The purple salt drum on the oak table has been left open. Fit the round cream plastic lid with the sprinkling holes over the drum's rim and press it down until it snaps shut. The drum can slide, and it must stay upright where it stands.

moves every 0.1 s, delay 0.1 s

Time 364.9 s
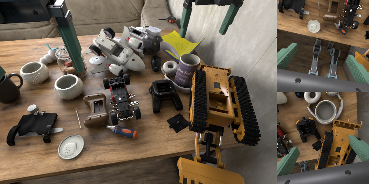C549 R543549351500600500599500515110e594526302 L459536295500600500599500515110e394515273

hold
R496502498 L495500500e495497496
R491505494500499500500e501495499 L487500499e488493489
R484507490e500493498 L479500496e480490481
R481508489500499500500e498493499 L473501493e475489474
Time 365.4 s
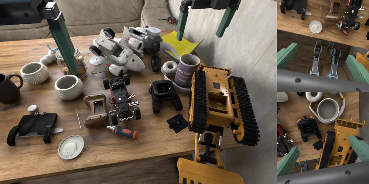C549 R539551348500600500599500516110e594525302 L454537294500600500599500516110e389513268

R476509487500498500500e496491500 L467500493e472488469
R472511484500498500500e494488500 L461499492e471493467
R468513480500498500500 L457499492
R467514477500497500497e489498504 L454501491
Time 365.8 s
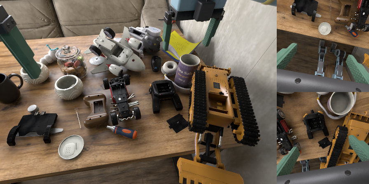C549 R527556341501600500598499519110e591522303 L438537291500600500599500516110e376511255

R466515478500497501500 L452501492
R464518479500497501497 L451500491
R462521479499497500500 L450500491
R459519479500497500500 L451500491e483508464
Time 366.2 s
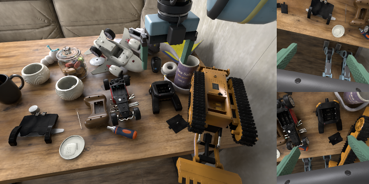C549 R512565332500600500597500524106e583525306 L416538287500600500599500515110e365519241

R459520477500497500500e472505507 L454501491e486502463
R460521475500496500500 L459499491e489500466
R460519475500496501503 L464498494e492497473
R459524475499497501497 L468500497e495499478
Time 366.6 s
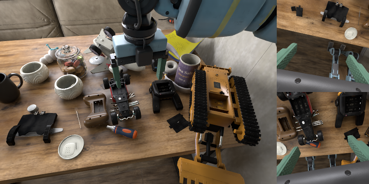C549 R494573321500600500596500529108e569526308 L398537283500600500599500515110e360518226

R459521476500497500500 L473499498e497498483
R460519476500497500500 L478499497e498499486
R460517476500497501500 L485498497
R463521476500497500500 L494500498
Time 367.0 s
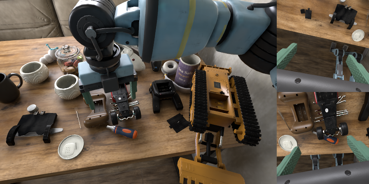C549 R478579311500600500595500532103e557528308 L389536282500600500599500516110e359516220

R464519477500497500500
R465516478500497501503
R467514479500497501500
R470513481500498500496
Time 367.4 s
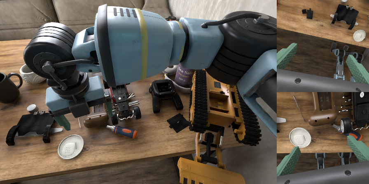C549 R462587301500600500593500537106e541533306 L388536281500600500599500515110e359517220

R473513483500498500500
R476511485
R480509488500498501500
R483507491
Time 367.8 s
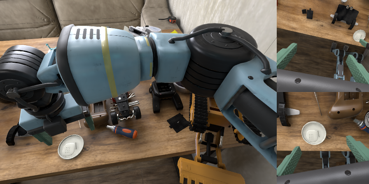C549 R451592294500600500592500539100e529536302 L388536281500600500599500516110e359517220

R489504494
hold
hold
hold
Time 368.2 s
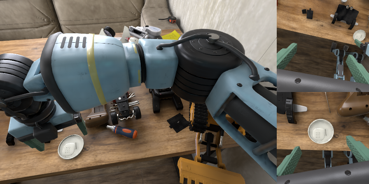C549 R447594292500600500592500540100e524537300 L388536281500600500599500516110e359517220

R500500500
R500501500
R499503501
R498506501500499500503
R498508500
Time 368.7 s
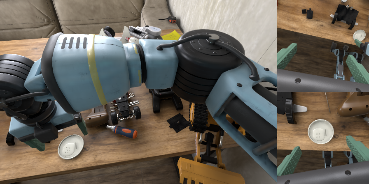C549 R447595292500600500592500540100e524538300 L388536281500600500599500516110e359517220

R498510500500500500495
R498512501e497510498
R497513502e497515498
R497514502
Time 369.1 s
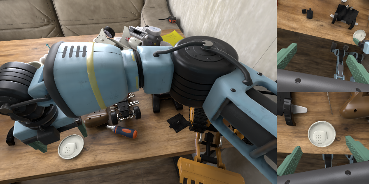C549 R446600293500600500591500541097e523541299 L388536282500600500599500516110e359517220

R498515501501500500497
R499514500501500500507
R499513499500500500500
R500512499
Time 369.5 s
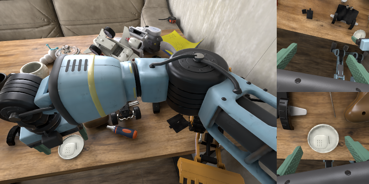C549 R445606293500600500591500541094e522545299 L388536282500600500599500516110e359517220

R501511499
R501509500
R500507500500500500503
hold
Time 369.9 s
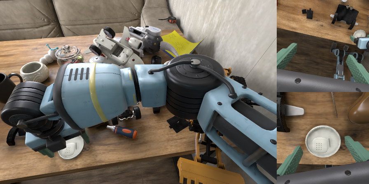C549 R445611293500600500591500540097e522548298 L388536282500600500599500516110e359517220

R499501500500500500495
hold
hold
hold
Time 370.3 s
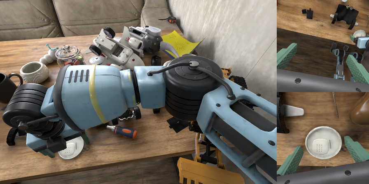C549 R445611293500600500591500541092e522549298 L388536282500600500599500516110e359517220

hold
R501501501500500500497
R501502502500500500494
R500502502500500500496
R500501502
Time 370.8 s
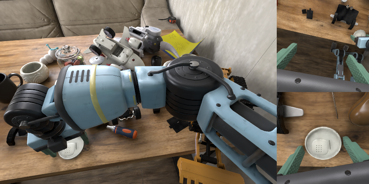C549 R445612293500600500591500541085e522549298 L388536282500600500599500516110e359517220

hold
R500500501500500500494
hold
R500500500500500500494
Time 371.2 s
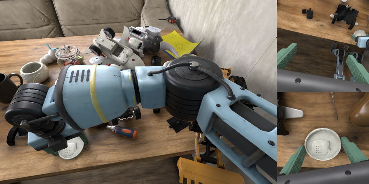C549 R445612293500600500591500540079e522549298 L388536282500600500599500516110e359517220

hold
R500500500500500500494
hold
R500500500500500500494
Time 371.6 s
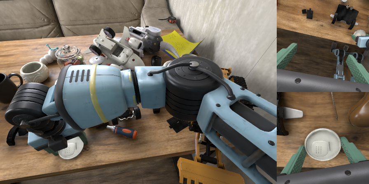C549 R445612293500600500591500540076e522549298 L388536282500600500599500516110e359517220

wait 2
R500497500
R500493500
R500489500
R501486501
R502483502
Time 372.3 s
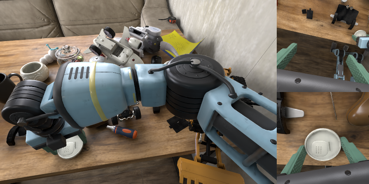C549 R445608293500600500591500540076e522546299 L388536282500600500599500516110e359517220

R503480502
R504478504
R505477505
R509475506
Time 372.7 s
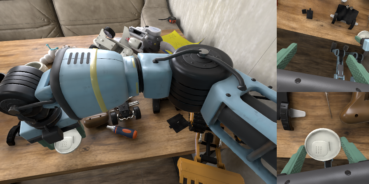C549 R447599295500600500591500540076e524541300 L388536282500600500599500516110e359517220

R512473508
R516473511
R519473514
R522474516
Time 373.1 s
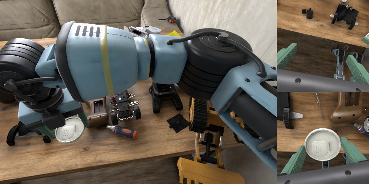C549 R453588299500600500591500540076e531535303 L388536282500600500599500516110e359517220

R525475517
R529476518
R531478519
R532480521
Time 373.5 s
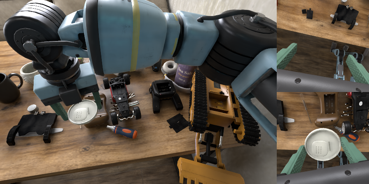C549 R463578306500600500591500540076e540531306 L388536282500600500599500516110e359517220

R533481523
R534482526
R534483527
R535486527
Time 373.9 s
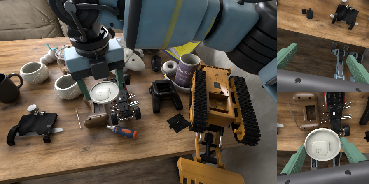C549 R479568317500600500591500540076e556527308 L388536282500600500599500516110e359517220

R537489525
R540491527e532491498
R540492529e532486496
R539492528 Le500499500
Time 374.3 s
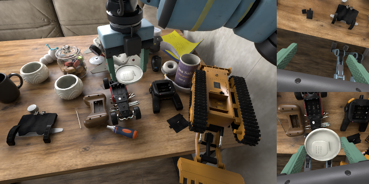C549 R493564328500600500591500541076e566525308 L388536282500600500599500516110e359517220

R537493526e524497496
R536496525
R534494526
R533498525
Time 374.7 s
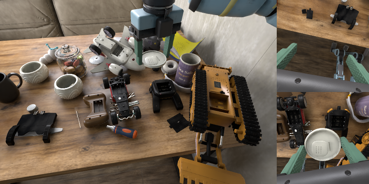C549 R512560341500600500591500540076e579523306 L388536281500600500599500516110e359516220

R532499525
R531500522
R530500520
R528502519
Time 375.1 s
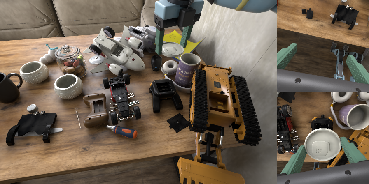C549 R524560350500600500591500541076e584523305 L388536281500600500599500516110e359517220

R525503518
R523503517
R521501515
R520501513
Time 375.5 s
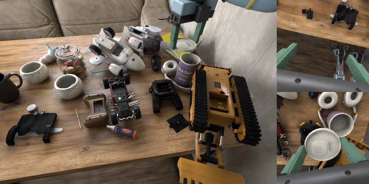C549 R537561359500600500591500540076e588525304 L388536281500600500599500516110e359517220

R518502511
R515503510
R512503509
R510502507
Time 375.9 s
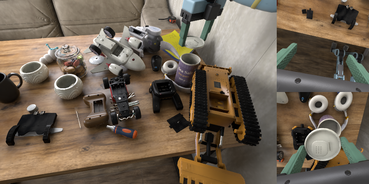C549 R544562364500600500591500540076e589525304 L388536281500600500599500516110e359517220

R508502505
hold
hold
hold
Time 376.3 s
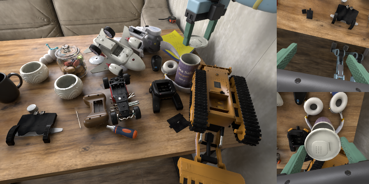C549 R547563365500600500592500540076e589526304 L388536281500600500599500516110e359517220

hold
R500502500
R500505500
R500508500
R500510499
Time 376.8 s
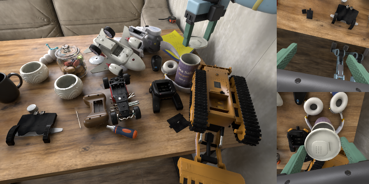C549 R547564365500600500591500540076e590526304 L388536281500600500599500516110e359517220

R501511499
R501512500e504502499
R501514501
R500514500
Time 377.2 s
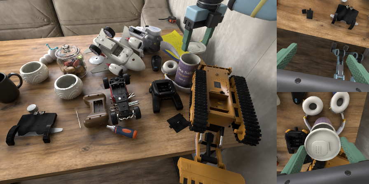C549 R547569365500600500591500540076e591528304 L388536281500600500599500516110e359517220

R501513500
R501512500
R501511500
R500510500
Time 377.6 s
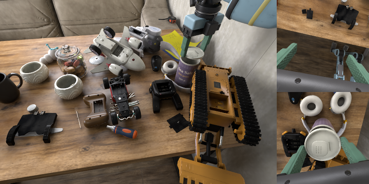C549 R547574365500600500591500540076e592530304 L388536282500600500599500516110e359517220

R500508501
R500506501
hold
hold
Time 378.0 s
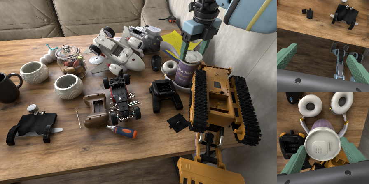C549 R547578366500600500591500540076e592532304 L388536281500600500599500516110e359517220

hold
R499501499
R499502499
R500503500
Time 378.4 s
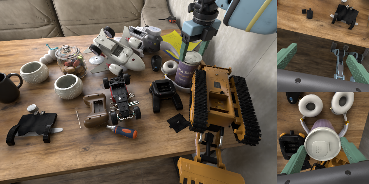C549 R547578365500600500591500540076e592532304 L388536282500600500599500516110e359517220

R500503501
R500503501
R499503501
R499503500
